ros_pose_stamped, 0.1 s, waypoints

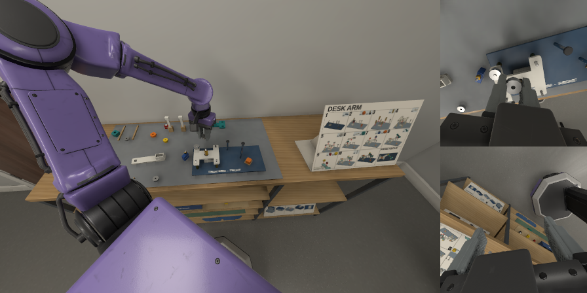R 391 -335 301, 0 0 -100, -99 11 0, 94. L 433 338 145, 0 1 -100, 20 -98 -1, 24. Base. Head 34 52. Camera 113 42 614, 52 34 -78, 56 -83 0
right_pose: {position: {x: 0.3909, y: -0.3349, z: 0.3013}, orientation: {x: 0.669, y: -0.743, z: 0.001, w: 0.001}}
right_gripper: {position: 0.0940}
left_pose: {position: {x: 0.4327, y: 0.3381, z: 0.1449}, orientation: {x: -0.995, y: -0.101, z: 0.000, w: 0.003}}
left_gripper: {position: 0.0238}
base: {forward: 0.0000, left: 0.0000, turn_left: 0.000}
head: {pan: 0.589, tilt: 0.901}

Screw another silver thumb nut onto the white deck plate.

right_pose: {position: {x: 0.3907, y: -0.3354, z: 0.3013}, orientation: {x: 0.675, y: -0.738, z: -0.001, w: 0.001}}
left_pose: {position: {x: 0.4123, y: 0.2860, z: 0.1438}, orientation: {x: -0.925, y: -0.380, z: -0.001, w: -0.001}}
left_gripper: {position: 0.0007}
head: {pan: 0.582, tilt: 0.899}
